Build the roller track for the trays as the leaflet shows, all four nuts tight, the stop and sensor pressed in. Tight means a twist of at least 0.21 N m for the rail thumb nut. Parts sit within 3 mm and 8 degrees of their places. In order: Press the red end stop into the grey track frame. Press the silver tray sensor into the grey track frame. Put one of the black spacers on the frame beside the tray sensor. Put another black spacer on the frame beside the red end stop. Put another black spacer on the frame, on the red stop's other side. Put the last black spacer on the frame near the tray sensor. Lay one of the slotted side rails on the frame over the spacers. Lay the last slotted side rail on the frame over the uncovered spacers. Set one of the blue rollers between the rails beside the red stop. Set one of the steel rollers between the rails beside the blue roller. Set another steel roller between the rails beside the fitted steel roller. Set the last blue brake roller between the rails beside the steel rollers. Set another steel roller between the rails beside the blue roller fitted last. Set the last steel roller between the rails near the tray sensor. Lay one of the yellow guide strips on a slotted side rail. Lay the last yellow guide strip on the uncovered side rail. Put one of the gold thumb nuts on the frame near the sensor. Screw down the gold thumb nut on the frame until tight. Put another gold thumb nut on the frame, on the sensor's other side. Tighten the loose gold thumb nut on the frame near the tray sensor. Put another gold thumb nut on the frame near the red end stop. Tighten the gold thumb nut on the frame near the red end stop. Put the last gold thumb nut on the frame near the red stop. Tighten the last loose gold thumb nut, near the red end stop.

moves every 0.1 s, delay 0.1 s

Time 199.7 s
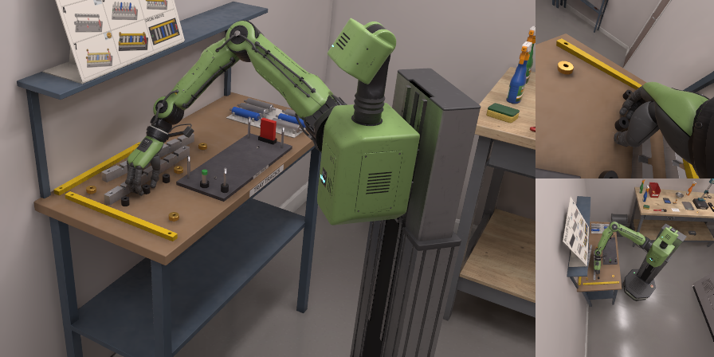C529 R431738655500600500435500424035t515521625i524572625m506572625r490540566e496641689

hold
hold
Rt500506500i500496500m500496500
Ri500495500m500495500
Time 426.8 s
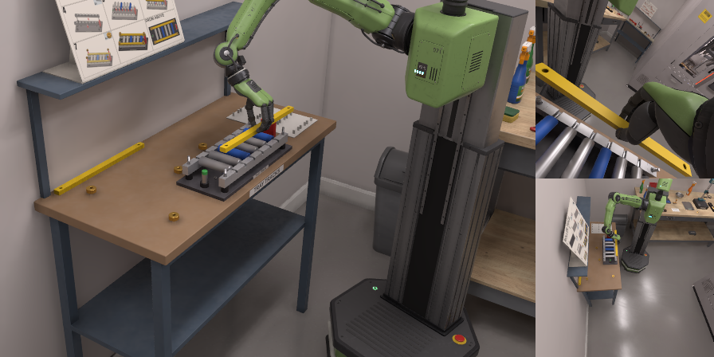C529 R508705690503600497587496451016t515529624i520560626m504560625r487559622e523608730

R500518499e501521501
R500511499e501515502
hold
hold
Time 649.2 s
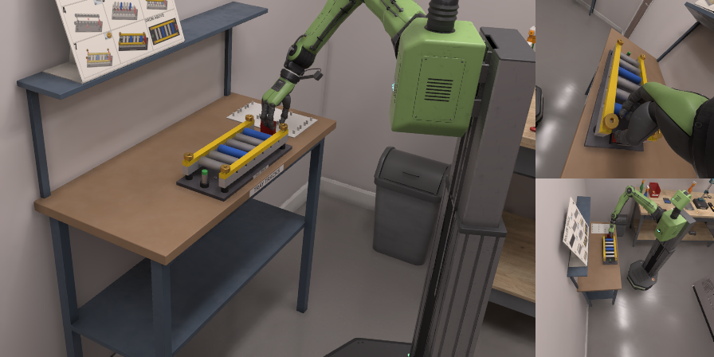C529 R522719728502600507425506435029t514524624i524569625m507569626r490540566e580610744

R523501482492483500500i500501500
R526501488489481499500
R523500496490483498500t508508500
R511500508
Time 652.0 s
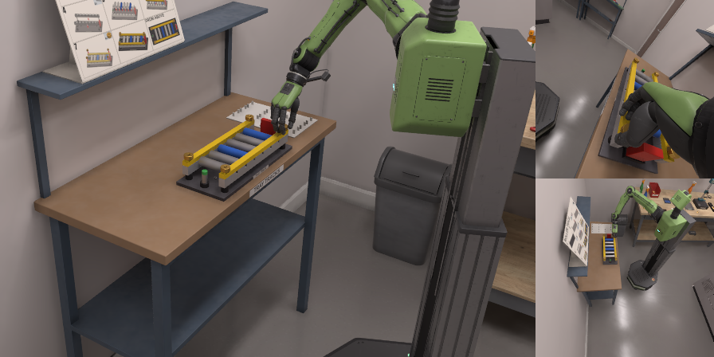C529 R531719723501600495443497418030t515524624i524569625m506569625r490540566e584613746

R505500500t500501500
hold
hold
R498499508501502500500
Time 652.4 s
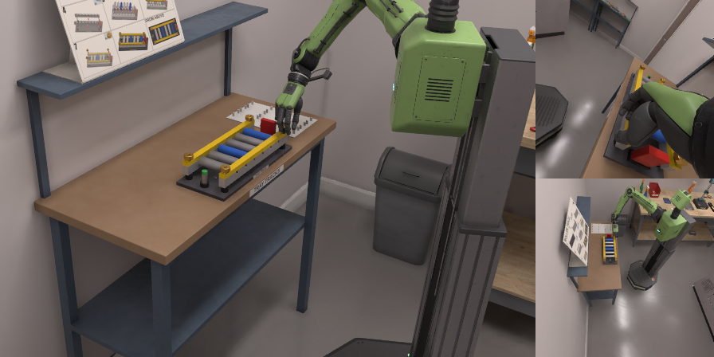C529 R532719723502600493446496416029t515524624i524569625m506569625r490540566e583614745

R494499516502504501500
R486499519505510502500
R479500518508516502500
R475499512510519501500
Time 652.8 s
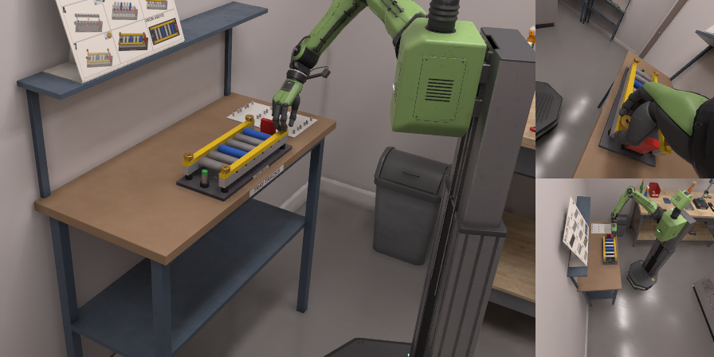C529 R528719730500600500435500424033t515524624i525573626m507571626r490540566e584613746

R477499503510518500500
R488500491
R501500482501501500500
R513500480495491501500
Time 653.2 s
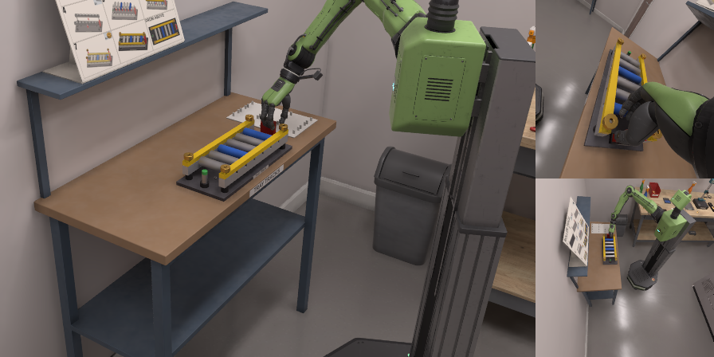C529 R522719728502600508425507435030t514524624i524569625m506569625r490540566e580610744

R522500482491483501500
R526501488489481499500t507503500
R524500496491483498500t509508500
R511500507
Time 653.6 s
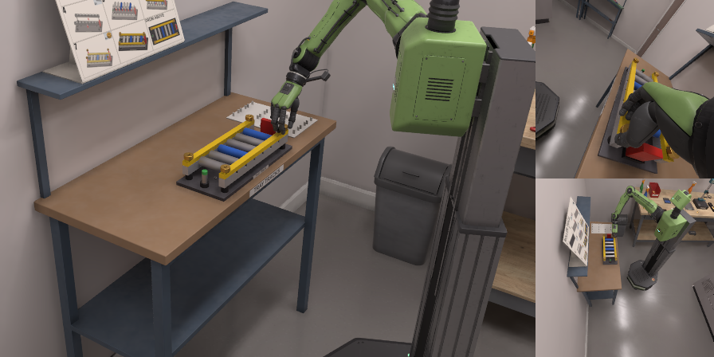C529 R531719723501600495443497418030t515523625i524569625m506569625r490540566e583613746

R500500516500500500500t500501500
R488500520504509501500
R479499518508516501500
R475499512510519501500
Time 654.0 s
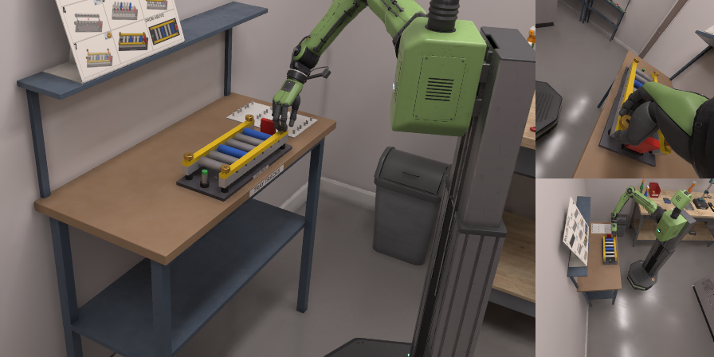C529 R528719730501600500435500424033t516525625i525574626m507572626r490540566e584613746

R477499503509517500500m499496499
R487500491505510500500m500499500
R500500483501501500500
R513500480495491501500m500501500
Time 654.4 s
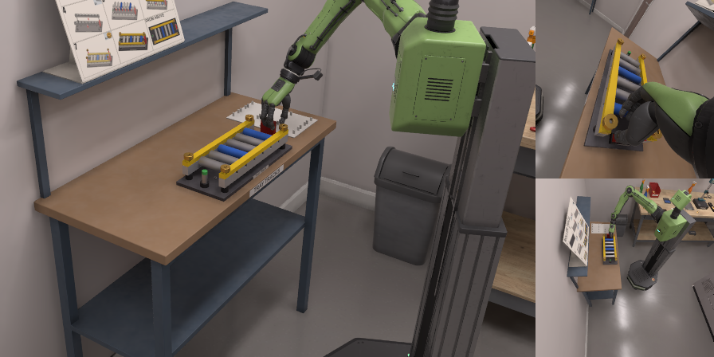C529 R522719728502600508425506435030t515524625i524569625m506569625r490540566e580610744

R522501482491483501500
R526501488489481499500
R523500496491483498500t509508499
R511500507
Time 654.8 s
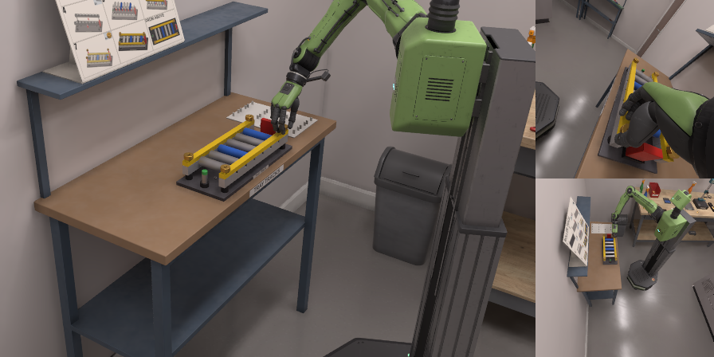C529 R531719723501600495443497418030t515524625i524569625m506569625r490540566e584613746

R500500516500500499500t500501500
R488500520504509500500
R480499518508516502500
R475499511510519501500m500494499
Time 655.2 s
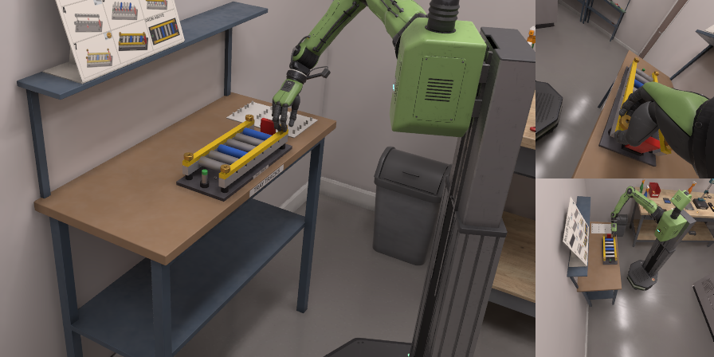C529 R528719730500600500435500424033t515524624i525574626m506572626r490540566e584613746

R477499503509518500500
R487500491505510500500m500499500
R500499483501501500500
R513500480496490501500
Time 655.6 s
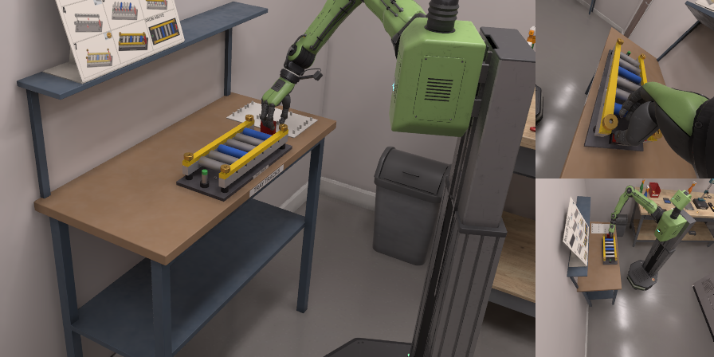C529 R522718728502600508424507435030t514524625i524569625m506569625r490540566e580610744

R522501482491483501500
R526501488489481499500t506503500
R524500496491483498500t509508500
R512500507
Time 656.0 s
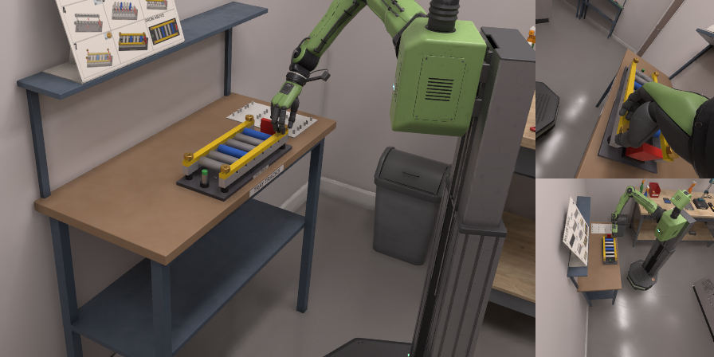C529 R531719723501600496443497418030t515523625i524569625m506569625r490540566e583613746

R500500516500500500500t501501500
R487500520504509501500t499500500
R479499518507516501500
R475499512510519501500
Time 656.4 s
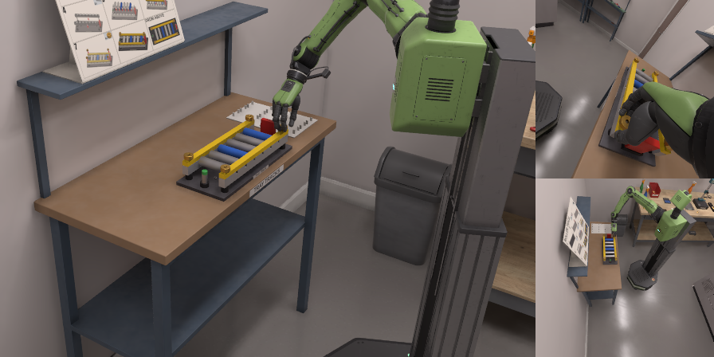C529 R528719730500600500435500424032t515525625i525573626m506572626r490540566e584613746

R477499503510518500500
R488499491
R500499482500501500500
R513500480495491501500
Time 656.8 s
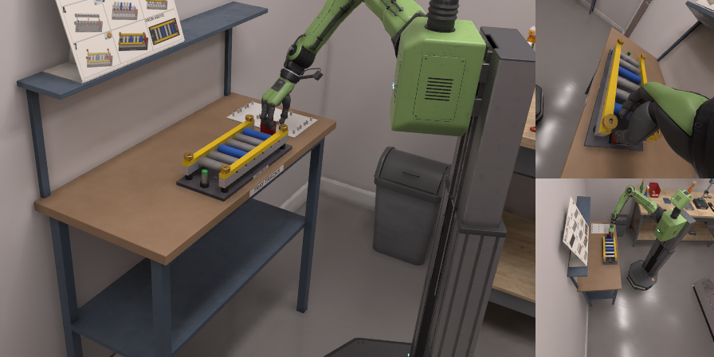C529 R522718728502600508425506435030t514524625i524569625m506569625r490540566e580610744

R522501482491483501500t501500500
R526502488489480499500t507503500
R523501495491483498500t510507500
R511499507t505506499
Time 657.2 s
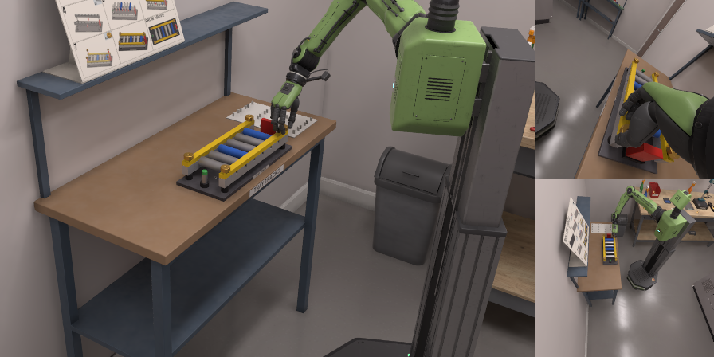C529 R531719723501600495443497418030t515523625i524569625m506569625r490540566e583613746

R500499516500500499500t501501500
R488500520504509501500t499500500
R479500518507516502500
R475499512510519501500
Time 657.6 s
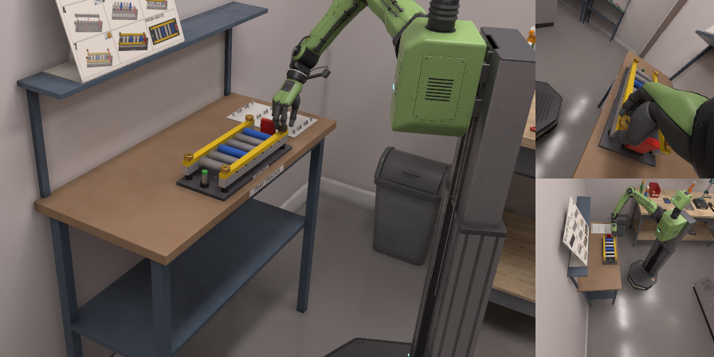C529 R528719730500600500435500424032t516525624i525573626m506572626r490540566e584613746

R477499503510517500500
R488500491505510499500
R500499482500501500500
R513500480495491501500t500499500
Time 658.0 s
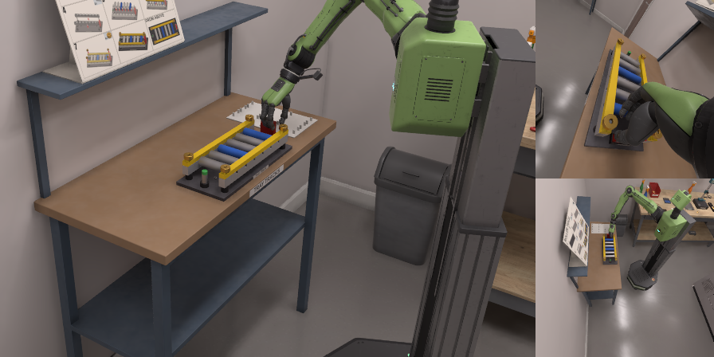C529 R522718728502600507425506435030t514524624i524569625m506569625r490540566e580610744

R523501482492483501500
R526501488490481499500t507502500
R525500493490483498500t510506500
R514499498495490498500t506506500
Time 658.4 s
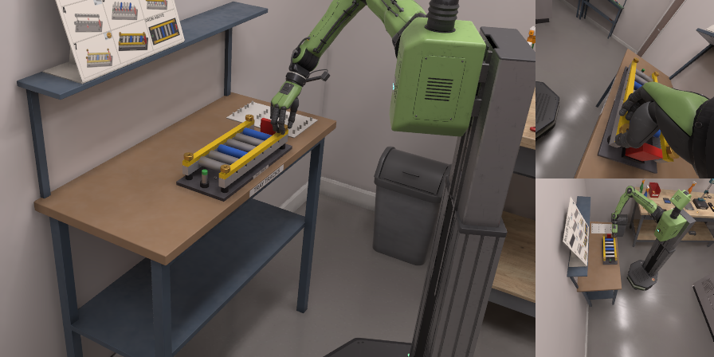C529 R531719723501600495443497418031t515523624i524569625m506569625r490540566e584613746

R505500500498496499500t501502500
Rt499500500
hold
R500499501t499499500
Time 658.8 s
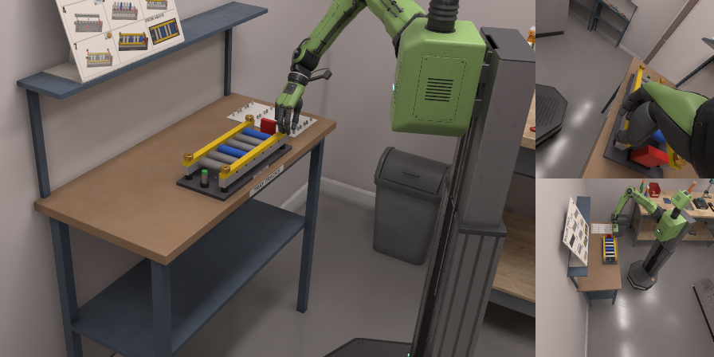C529 R532719723502600493446495416029t515525624i524569625m506569625r490540566e583614746

R498499508501501500500
R494499516502504500500
R486499519505510501500
R478499518508516502500t500496500i500504500m500504500
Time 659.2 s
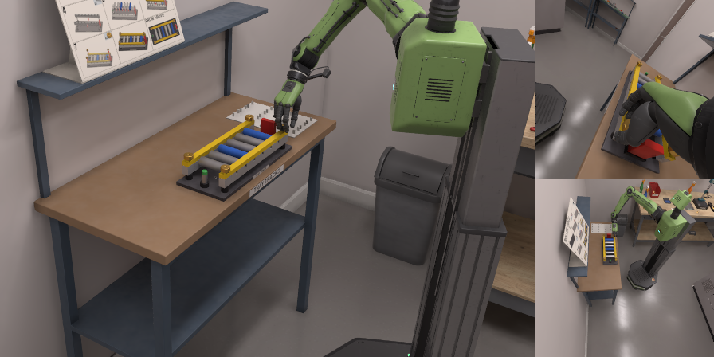C529 R530718728501600496440498420032t515524624i524569625m507574627r490540566e584614746

R475499512510519501500
R479499503509516500500
R494500493503504500500
R509500489497493501500
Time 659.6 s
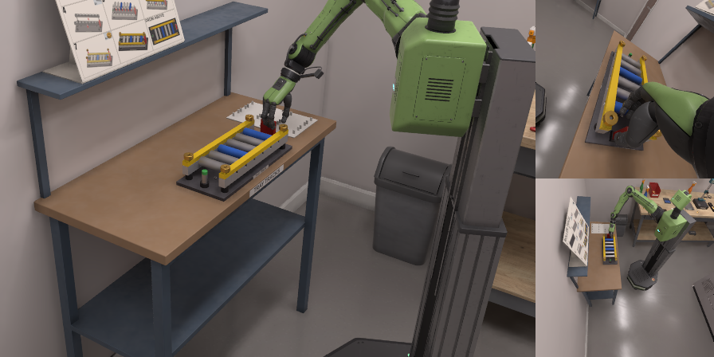C529 R522718731502600506427506432038t515521624i524573625m506574626r490540566e581611744

R514500491495490501500
R511500494496493501500
R506500497498496500500
hold
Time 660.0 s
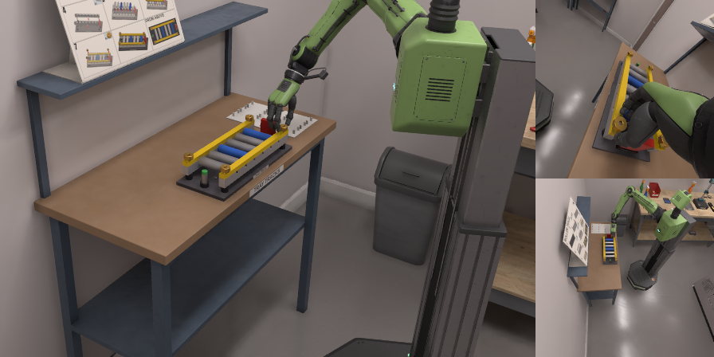C529 R527718728500600501434500425038t515521624i524573625m506574626r490540566e583612745

R500500499
hold
hold
hold
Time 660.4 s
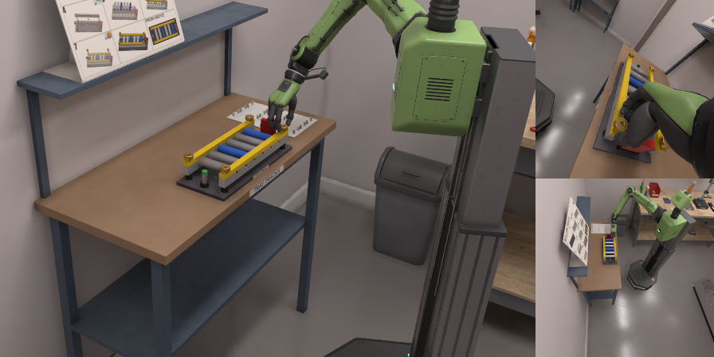C529 R527718727500600501434501424038t515521624i524573625m506574626r490540566e583612745

R501499499502488500500
R501499499504477500500
R501500497505473499500
R501501497505474500500t500505500i500496500m500495500
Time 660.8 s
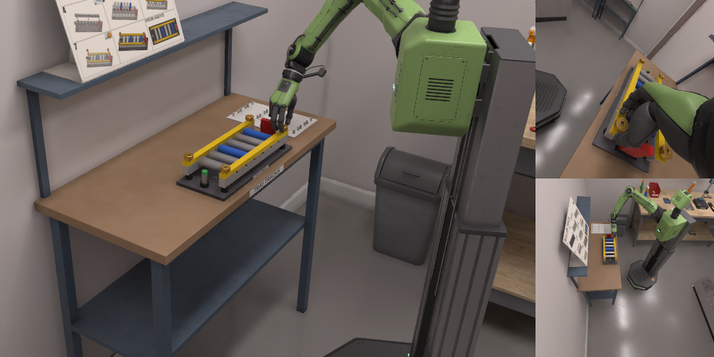C529 R527718727500600506457505410038t515521624i524573625m506574626r490540566e576610742

R501501498504484500500t500506500i500495500m500494500
R501500499i500495500m500494500
Rt501500500i500495500m500494500
Rt500499500i500495500m500494500
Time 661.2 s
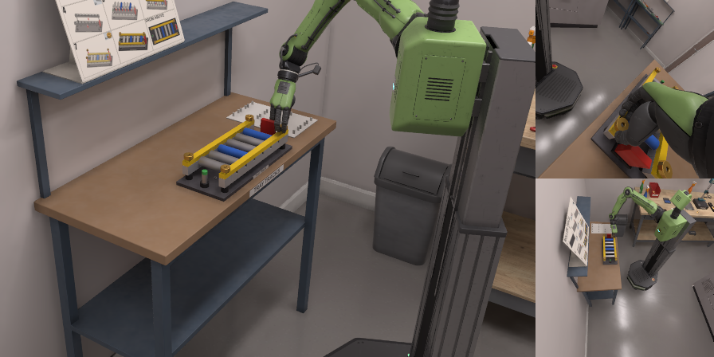C529 R527719727499600509470508405027t515524625i524567625m506566626r490540566e571609740

R500500499500500500500i500495500m500494500
Ri500495500m500499500
Ri500495500m500500499
Ri500495500
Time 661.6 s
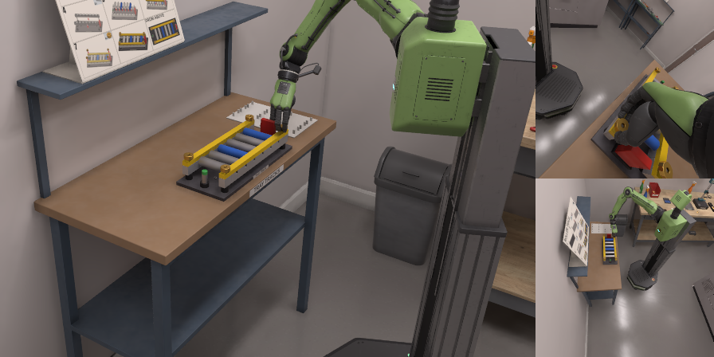C529 R527719727499600509470508405024t515523625i524562626m506563626r490540566e571609740

Rt501508499i499497499m500495499
Rt501518496i498492497m499490497r500500497
Rt502522494i498490496m499489496
R499500501500501500500t502525491i498488495m499488494r500500497
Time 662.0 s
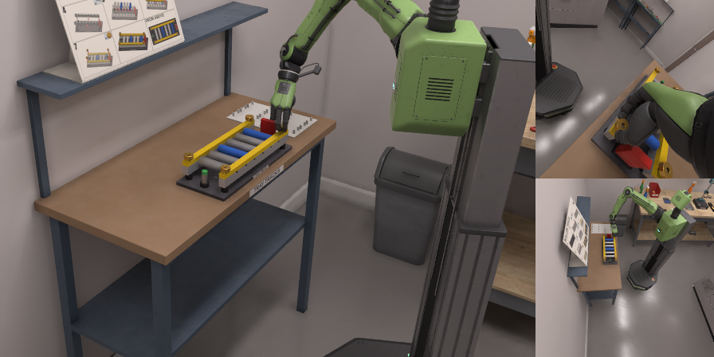C529 R528719727499600509470508405020t515526624i524560625m506562626r490540563e571609740

R499500501499508500500t502528490i498486494m500486493r500500497
R499500500497516501500t502529489m500485492
R499500501496520501500t503533487i497485494m499483492r500500497
R499501501496521500500t505537484i496484493m498481490r500501497
